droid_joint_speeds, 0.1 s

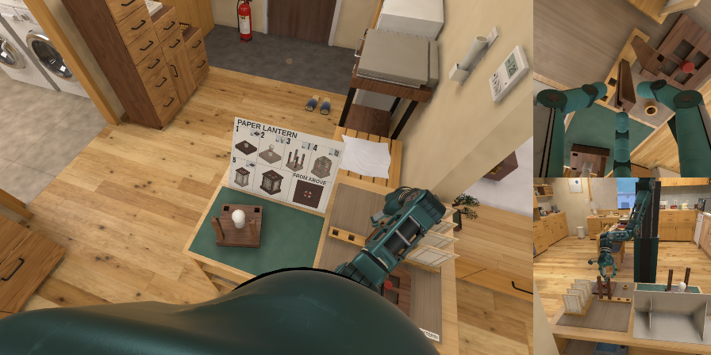R joints 25 27 74 20 -66 149, 555 -187 192, 0 1 -100, -100 -6 0, 42, tips 0 -29 152, 25 15 153, -25 15 153. Torso joints 845. Base. Camera 96 27 946, 52 22 -83, 39 -92 0

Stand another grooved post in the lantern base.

[0.01, 0.01, -0.10, 0.02, 0.08, -0.04, 0.72, 0.000, 0.000, 0.000, 0.000, 0.000, 0.000, 0.000, 0.000, 0.000, 0.000, 0.000, 0.000, 0.00]
